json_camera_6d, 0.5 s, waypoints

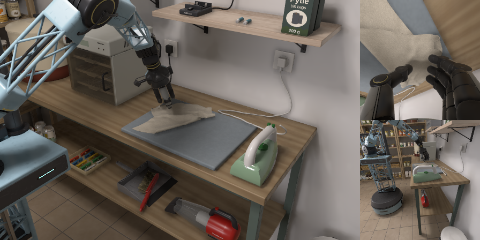R -56 -87 1510, 27 72 64, -25 -59 77, 35, tips 0 -30 176, 30 28 178, 0 28 178, -30 28 178. Camera 1631, 0 -87 -50
{"arm": {"position": [-0.056, -0.087, 1.510], "rotation": [-0.931, 0.363, -0.020, -0.247, -0.592, 0.767], "gripper": 0.035, "thumb": [0.000, -0.030, 0.176], "index": [0.030, 0.028, 0.178], "middle": [0.000, 0.028, 0.178], "ring": [-0.030, 0.028, 0.178]}}

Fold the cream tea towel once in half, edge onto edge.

{"arm": {"position": [-0.066, -0.062, 1.549], "rotation": [-0.931, 0.364, -0.020, -0.247, -0.591, 0.767], "gripper": 0.035, "thumb": [0.000, -0.030, 0.176], "index": [0.030, 0.029, 0.178], "middle": [0.000, 0.028, 0.178], "ring": [-0.030, 0.028, 0.178]}}
